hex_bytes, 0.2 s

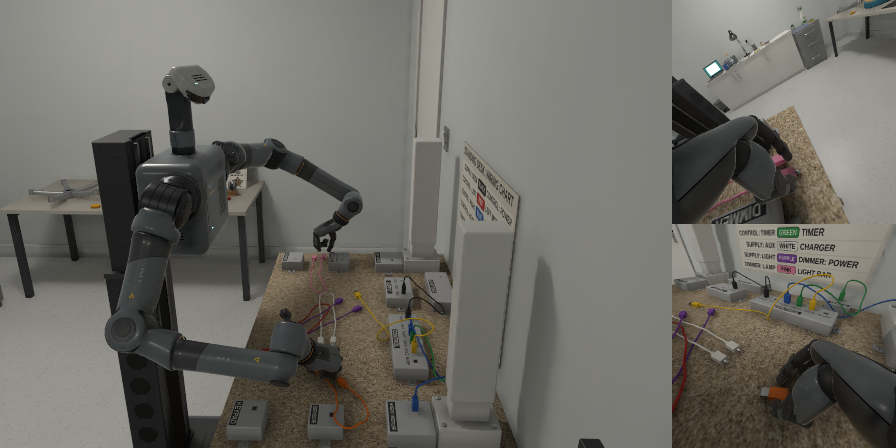R -44 793 1142, -19 85 50, 97 10 20, 11, tips 17 27 124, 25 66 125, 6 44 75, -13 40 66. L -49 772 1883, -1 99 13, 100 0 9, 9, tips 17 -29 123, 25 -64 125, 6 -44 75, -13 -40 66. Base. Camera 808, 0 34 94, 100 0 0

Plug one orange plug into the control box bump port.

7F380781F800800800E23800800800800800800800800800800800800800800800800800800E7A800800800800800800800800800800800800800800800
